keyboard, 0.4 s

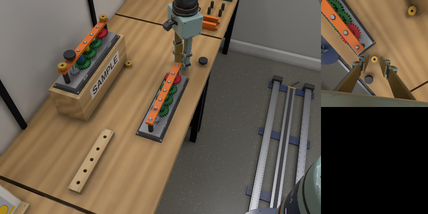R 87 841 907, 1 100 0, -41 0 91, 46. Camera 878, 0 78 62, 100 0 0

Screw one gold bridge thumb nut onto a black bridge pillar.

> f8
